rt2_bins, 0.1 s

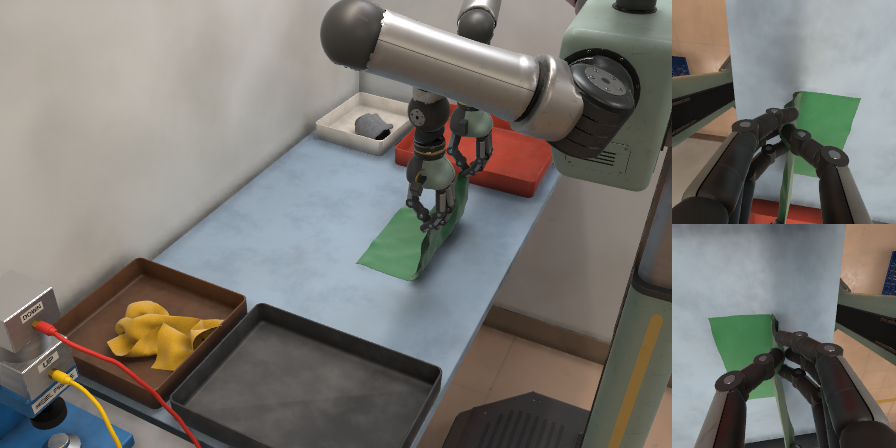R 323 -122 158, -9 0 -100, -100 3 9, 0, tips 0 -10 145, 23 -1 144, 0 9 147, -23 -2 145. L 326 116 157, -10 0 -100, 99 -2 -10, 0, tips 0 6 145, 23 6 144, 0 -11 148, -23 2 145. Base. Camera -25 1227 933, 37 -74 -56, -89 -45 0

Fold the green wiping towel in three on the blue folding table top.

0 128 128 128 128 128 128 255 128 128 128 128 128 128 128 128 128 128 128 128 128 128 128 128 128 128 255 128 128 128 128 128 128 128 128 128 128 128 128 128 128 128
